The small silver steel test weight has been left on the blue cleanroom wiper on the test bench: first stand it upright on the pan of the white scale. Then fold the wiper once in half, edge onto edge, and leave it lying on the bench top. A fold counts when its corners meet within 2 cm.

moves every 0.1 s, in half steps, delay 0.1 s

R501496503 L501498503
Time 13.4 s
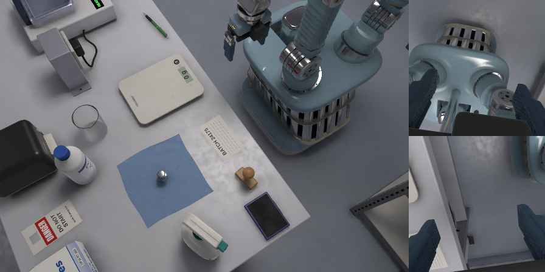C567 R522687395500600500585500552094e581666433 L647687400500600500415500448094e666669466

R493498491499494504500
R481502471495482507494
R464508445493468512500
R449512422491454518494
R438514405491446522500
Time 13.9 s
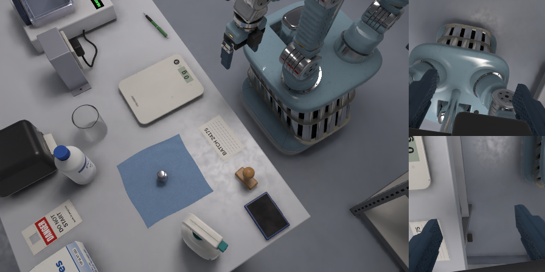C567 R516689385493600496573508568083e576667431 L647687400500600500415500448094e666669466

R433516396492440525496
R430518393495438528500
R430518393496440531496
R432518394498442532500 L501496503
R433520396500442532495
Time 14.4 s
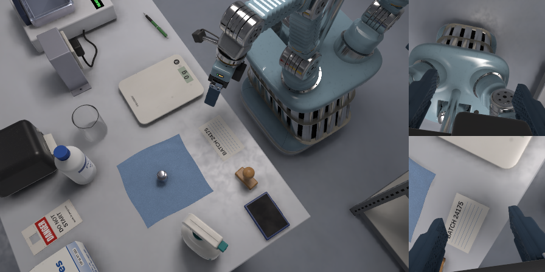C567 R499694359475596485528521594075e562670422 L647687400500600500415500448094e666669466

R434522399502444533500
R434524399503446536496
R435526402506448535500
R437526402508450535496
R438524405508452535500
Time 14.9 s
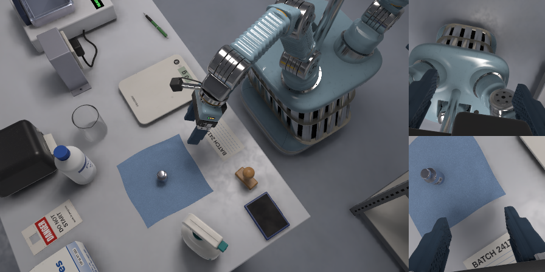C567 R482701334459588476478516596062e552676409 L647687400500600500415500448094e666669466

R441522408510454536500
R448518424509462532500
R459514439508470524500
R475506465504482517500
R489500485501492509500
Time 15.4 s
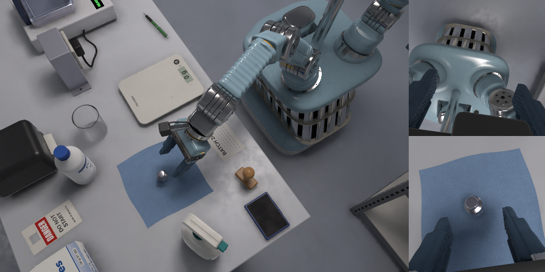C567 R471706316448580469449500586062e545684397 L647687400500600500415500448094e666669466

hold
hold
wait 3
R500494504
R500492506
hold
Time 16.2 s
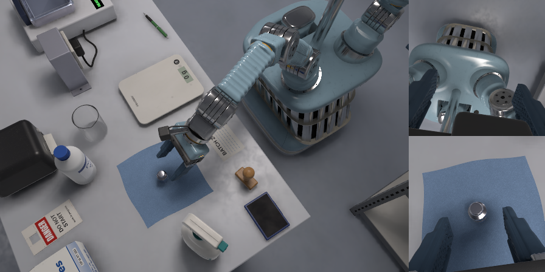C567 R470706316447579468448500585062e545684397 L647687400500600500415500448094e666669466

hold
hold
R493516495500500500495e489506500
R487534489e484510496
R480544486500500500497e484514492
